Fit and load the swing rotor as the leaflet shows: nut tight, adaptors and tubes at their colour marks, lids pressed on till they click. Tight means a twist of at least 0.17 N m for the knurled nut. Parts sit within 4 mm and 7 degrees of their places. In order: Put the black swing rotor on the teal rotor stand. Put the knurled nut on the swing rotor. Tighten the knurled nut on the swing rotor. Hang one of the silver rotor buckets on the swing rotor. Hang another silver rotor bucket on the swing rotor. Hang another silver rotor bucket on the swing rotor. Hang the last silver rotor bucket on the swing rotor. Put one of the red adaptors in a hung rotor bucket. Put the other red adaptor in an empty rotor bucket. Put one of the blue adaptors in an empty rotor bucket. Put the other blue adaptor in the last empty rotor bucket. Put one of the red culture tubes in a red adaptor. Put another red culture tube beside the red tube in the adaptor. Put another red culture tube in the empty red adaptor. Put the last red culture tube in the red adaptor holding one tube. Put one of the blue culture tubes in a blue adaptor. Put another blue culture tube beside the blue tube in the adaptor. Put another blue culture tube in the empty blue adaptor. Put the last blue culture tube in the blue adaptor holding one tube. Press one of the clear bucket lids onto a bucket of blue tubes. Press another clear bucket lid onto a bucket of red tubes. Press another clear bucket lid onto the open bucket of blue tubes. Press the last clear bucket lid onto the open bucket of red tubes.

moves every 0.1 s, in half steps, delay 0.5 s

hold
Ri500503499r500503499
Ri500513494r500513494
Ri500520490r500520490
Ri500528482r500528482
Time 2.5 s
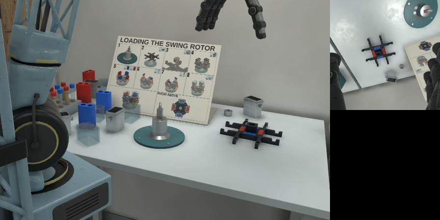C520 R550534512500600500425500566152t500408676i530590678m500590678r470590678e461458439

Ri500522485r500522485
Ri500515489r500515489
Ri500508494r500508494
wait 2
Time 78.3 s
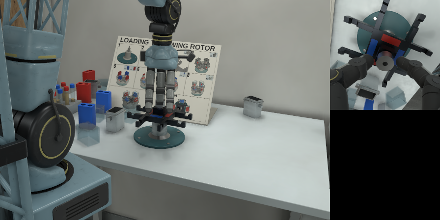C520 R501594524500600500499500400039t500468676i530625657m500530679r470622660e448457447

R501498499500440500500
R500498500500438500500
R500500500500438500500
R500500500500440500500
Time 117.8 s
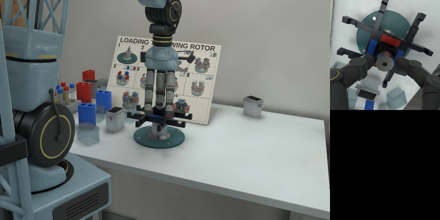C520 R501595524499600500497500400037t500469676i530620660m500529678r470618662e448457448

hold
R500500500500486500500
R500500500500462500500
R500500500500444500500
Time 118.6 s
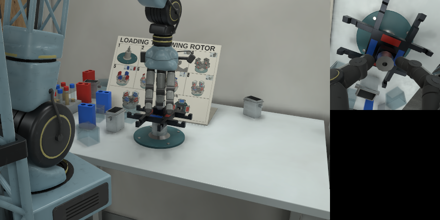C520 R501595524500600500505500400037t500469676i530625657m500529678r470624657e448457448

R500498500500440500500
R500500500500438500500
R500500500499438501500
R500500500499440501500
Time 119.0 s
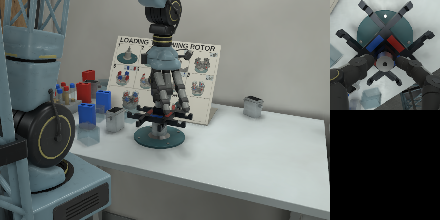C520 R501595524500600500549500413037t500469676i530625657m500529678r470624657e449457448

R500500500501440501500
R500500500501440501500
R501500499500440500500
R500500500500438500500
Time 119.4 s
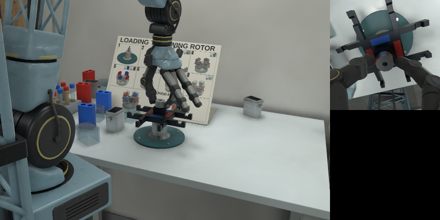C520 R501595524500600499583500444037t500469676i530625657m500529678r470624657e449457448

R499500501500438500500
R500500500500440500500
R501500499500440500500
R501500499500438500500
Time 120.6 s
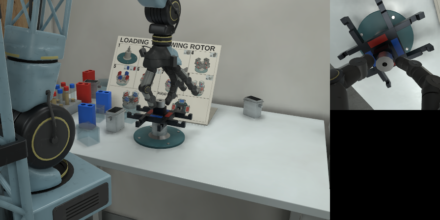C520 R501595524500600498570501572037t500469676i530625657m500529678r470624657e451457447

R501500499500454500500
R499500499500478500500
hold
hold
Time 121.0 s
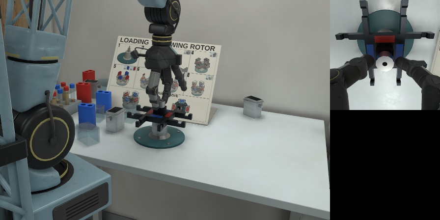C520 R501595524501600499530501595037t500469676i530625657m500529678r470624657e451457446

hold
hold
hold
hold
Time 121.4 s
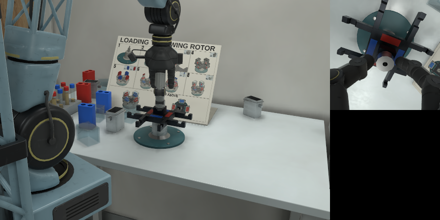C520 R501595524501600499503501600037t500469676i530625657m500529678r470624657e451457446

Rt500504500m500497500
Rt500506500m500495500
hold
Rt500506500m500495500
Rt500501500m500499500
Rt500504498i500499501m500494498r500498502
Rt500508497i500495504m500488496r500493506
Rt500511496i500491507m500483494
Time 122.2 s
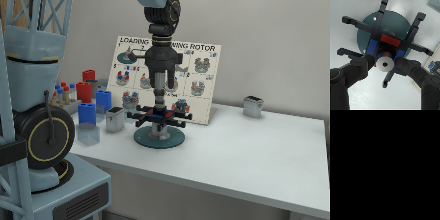C520 R501595524501600499504501600031t500472676i530625657m500526678r470624657e451457446

Ri500492507r500492506
Rt500511497i500492506r500492506
Ri500492506r500492506
Ri500492506r500492505
Ri500492505r500492505
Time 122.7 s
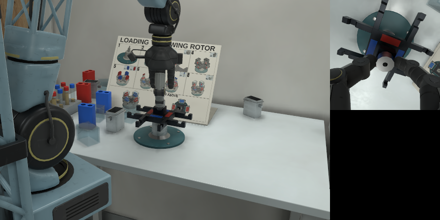C520 R501595524500600499504501600027t500474676i530622660m500524678r470621660e451457446

Rr500492505
Ri500498501r500492505
Ri500496502r500492505
Ri500495503r500494503
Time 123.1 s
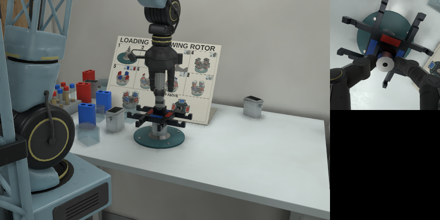C520 R501595524500600499504501600026t500475676i530612667m500524678r470612667e451457446

hold
hold
Ri500498501r500498501
hold
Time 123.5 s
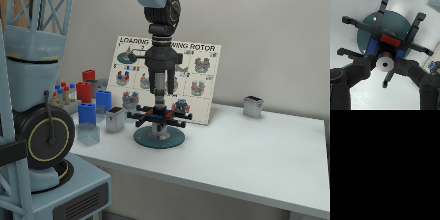C520 R501595524500600499504501600026t500475676i530606671m500524678r470602673e451457446

hold
hold
hold
hold
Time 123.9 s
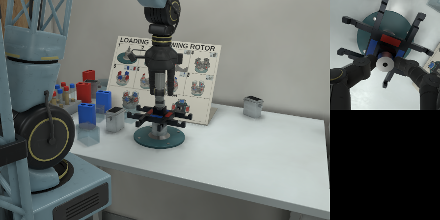C520 R501595524500600499504501600026t500475676i530599675m500524678r470596676e451457446

hold
R500498500500516500500
R500498500500544500500
R500500500500566500500
R500500500499572499500
R500498500499572499500
R501498501500572500500
R501500501500572500500
R500500500500572500500
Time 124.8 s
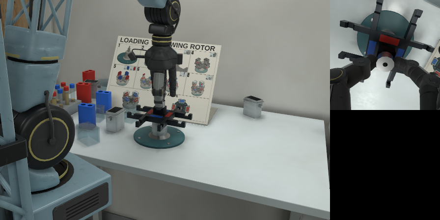C520 R501595524500600499525501597026t500475676i530599675m500524678r470596676e451457446

R500500500500572500500
R500500500500572500500
R500500500500572500500
R500500500500572500500
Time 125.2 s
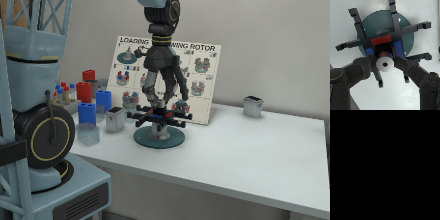C520 R501595524500600499572501570026t500475676i530599675m500524678r470596676e451457447

R500500500500572500500
R501500501500572500500
R501498501500572500500
R501498499500572500500
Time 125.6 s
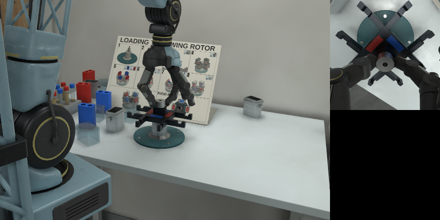C520 R501595524500600499597501522026t500475676i530599675m500524678r470596676e450457448

R501500499500570497500
R500500500499570499500
R500498500500572500500
R503500500500572500500
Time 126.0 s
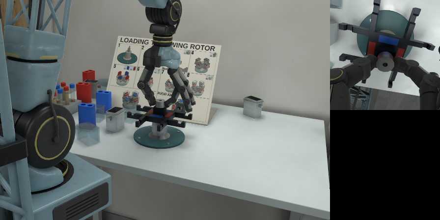C520 R501595525499600499595501468026t500475676i530599675m500524678r470596676e450457448

R501500499501572499500
R500500500500572500500
R500500500500572500500
R500500500500558500500
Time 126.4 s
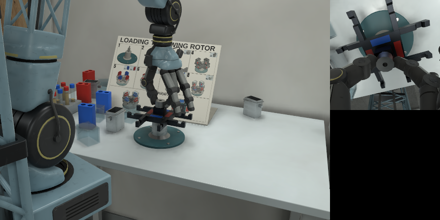C520 R501595525499600499565500424026t500475676i530599675m500524678r470596676e449457448

R500500500500530500500
hold
hold
R500500500500500500500t500508497i500499500m500487496r500499500
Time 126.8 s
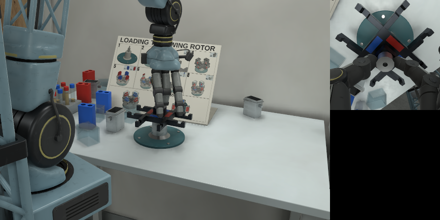C520 R501595524499600500517500401026t500475676i530599675m500524678r470596676e448457449

Rt500503499m500495499
Rt500499500i500501500m500501500r500501500
Ri500501500r500501500
Rt500499500
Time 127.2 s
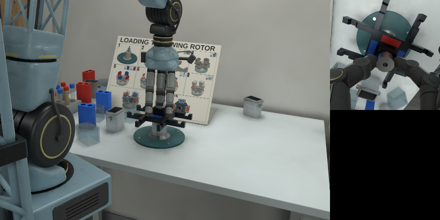C520 R501595524499600500496500400026t500475676i530598675m500524678r470595676e448457449

Rt500499500m500501500
Rt500497500m500502500
Rt500495500m500504500
Rt500496500
Ri500511493m500501500r500513493
Ri500518488r500516490
Ri500518488r500516490
Ri500514490r500514490
Ri500509492r500514490
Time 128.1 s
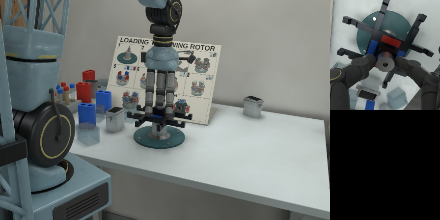C520 R501595524499600500496500400035t500470676i530599675m500528678r470596676e448457449

Ri500506495
Ri500503497r500506494
Ri500505496r500503497
hold
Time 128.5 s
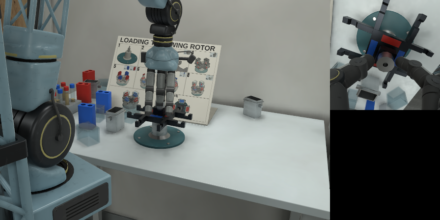C520 R501595524499600500496500400037t500469676i530616664m500529678r470612667e448457449

hold
Ri500501499
hold
hold
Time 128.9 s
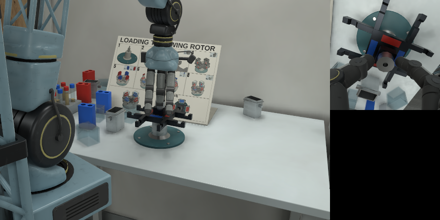C520 R501595524499600500496500400037t500469676i530622660m500529678r470623658e448457449

R500500500500488500500
R500500500500464500500
R499500499500446500500
R499500499500438500500
R500500500500438500500
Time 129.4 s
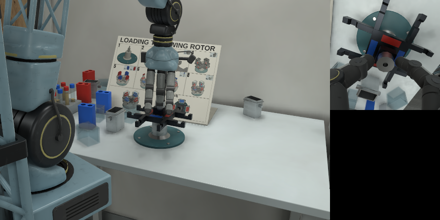C520 R501595524499600500496500400037t500469676i530625657m500529678r470625657e448457449

R501500499500440500500
R500500500500440500500
R500498500500438500500
R500498500500438500500
